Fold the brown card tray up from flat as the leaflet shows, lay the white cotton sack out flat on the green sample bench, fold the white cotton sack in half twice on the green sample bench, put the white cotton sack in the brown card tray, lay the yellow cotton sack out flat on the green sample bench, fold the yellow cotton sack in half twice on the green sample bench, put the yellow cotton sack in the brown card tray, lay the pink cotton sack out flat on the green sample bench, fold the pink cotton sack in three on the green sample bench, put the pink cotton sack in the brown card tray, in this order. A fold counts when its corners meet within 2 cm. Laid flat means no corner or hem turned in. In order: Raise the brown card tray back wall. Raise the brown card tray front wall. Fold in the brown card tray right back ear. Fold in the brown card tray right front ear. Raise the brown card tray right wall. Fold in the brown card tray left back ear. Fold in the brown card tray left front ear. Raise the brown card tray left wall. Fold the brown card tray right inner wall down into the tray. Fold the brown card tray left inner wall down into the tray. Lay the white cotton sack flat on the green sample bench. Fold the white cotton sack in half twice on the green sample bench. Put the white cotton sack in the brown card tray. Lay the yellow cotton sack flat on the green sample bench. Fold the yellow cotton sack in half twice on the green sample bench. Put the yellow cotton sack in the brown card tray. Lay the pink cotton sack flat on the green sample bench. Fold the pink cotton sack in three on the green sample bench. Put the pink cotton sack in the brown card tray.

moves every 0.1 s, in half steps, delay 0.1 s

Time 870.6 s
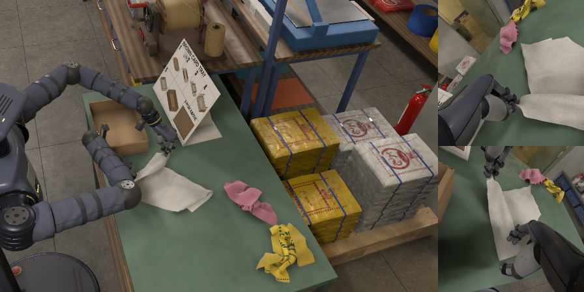C545 R439847539496600499599504488046t515516625i524577625m506578626r490540566l478539560e455789473 L480840572498600491403500524000t514456623i525448626m505456622r490457556l478458551e384775607

R500522500e495524496
R500514500 L500500500
hold
Ri500501500
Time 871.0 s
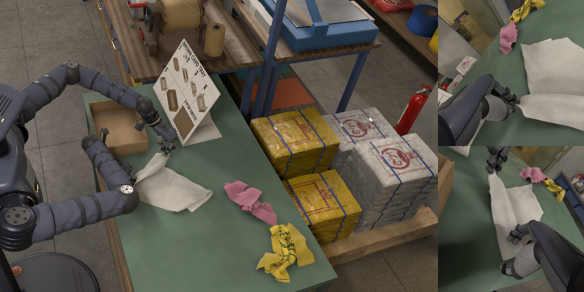C545 R439851539498600500599502487046t515516625i524576625m506577625r490540566l478539560e454793473 L480839571498600491403500524000t514456623i525448626m505456622r490457556l478458551e384775607

Ri500502501
hold
R497510499i500503501m500502501
R499508498
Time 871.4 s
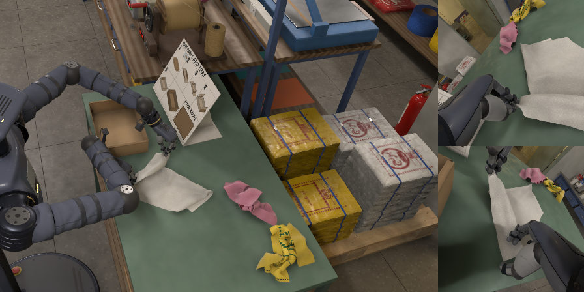C545 R440851539498600500599502487045t515516625i523576625m506576625r490540566l478539560e454793473 L480840571498600491403500524000t514456623i525448626m505456622r490457556l478458551e384775607

R500506500
hold
hold
Ri501503501
Rt500505500i501496500m500496500
